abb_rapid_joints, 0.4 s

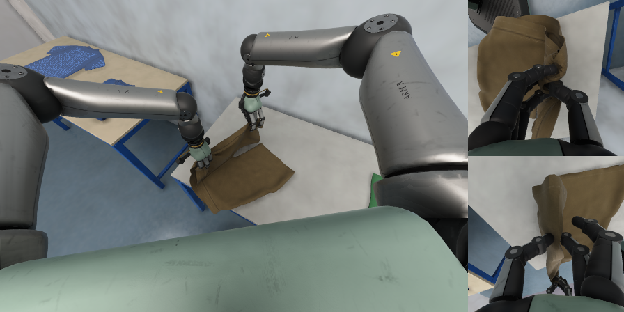R joints 101 18 -118 71 -70 17 -64, 636 -152 1032, 0 -1 -100, -89 -46 0, 0, tips 0 4 137, 23 49 147, 0 17 151, -23 49 147. L joints 95 20 -115 102 -66 0 25, 483 77 959, 0 -1 -100, 83 55 -1, 0, tips 0 3 143, 23 8 140, 0 -13 149, -23 9 142. Torso joints 853. Base. Head -8 58. Camera 126 -10 1565, 52 -7 -85, -14 -99 0
T_ROB_R: MoveAbsJ [101.5,17.7,-117.7,71.0,-70.4,17.4,-63.9], vmax, fine, tool0;
T_ROB_R: g_MoveTo 0.0;
T_ROB_R: Set_thumb [0.0,4.3,137.2];
T_ROB_R: Set_index [23.0,49.1,146.6];
T_ROB_R: Set_middle [0.0,16.8,150.5];
T_ROB_R: Set_ring [-23.0,49.3,147.0];
T_ROB_L: MoveAbsJ [95.3,20.1,-115.1,102.2,-65.8,-0.1,24.6], vmax, fine, tool0;
T_ROB_L: g_MoveTo 0.0;
T_ROB_L: Set_thumb [0.0,2.9,142.8];
T_ROB_L: Set_index [23.0,7.5,140.4];
T_ROB_L: Set_middle [0.0,-13.4,148.7];
T_ROB_L: Set_ring [-23.0,8.8,142.2];
Set_torso [852.8];
Set_base [0.0,0.0,0.0];
Set_head [-8.1,58.0];

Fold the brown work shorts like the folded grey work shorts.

T_ROB_R: MoveAbsJ [100.8,19.5,-117.7,73.4,-69.5,15.8,-63.2], vmax, fine, tool0;
T_ROB_R: Set_thumb [0.0,18.3,127.4];
T_ROB_R: Set_index [23.0,49.7,147.0];
T_ROB_R: Set_middle [0.0,-12.2,137.6];
T_ROB_R: Set_ring [-23.0,49.6,147.0];
T_ROB_L: MoveAbsJ [94.7,19.6,-115.1,102.4,-65.7,-0.8,25.3], vmax, fine, tool0;
T_ROB_L: g_MoveTo 0.1;
T_ROB_L: Set_thumb [0.0,-20.1,126.9];
T_ROB_L: Set_index [23.0,9.3,139.1];
T_ROB_L: Set_middle [0.0,11.0,138.4];
T_ROB_L: Set_ring [-23.0,14.7,138.6];
